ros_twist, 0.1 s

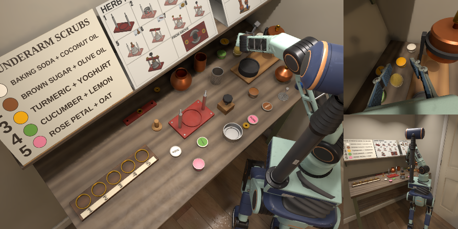R 594 343 101, 77 -4 -64, -4 -100 1, 62. Base. Camera -572 421 1174, 51 14 -85, 26 -97 0

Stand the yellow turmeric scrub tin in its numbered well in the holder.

twist: {linear: {x: 0.115, y: -0.001, z: -0.051}, angular: {x: 0.05, y: 0.02, z: 0.15}}
gripper: {position: 0.062}
cmd_vel: {linear: {x: 0.000, y: 0.000}, angular: {z: 0.00}}
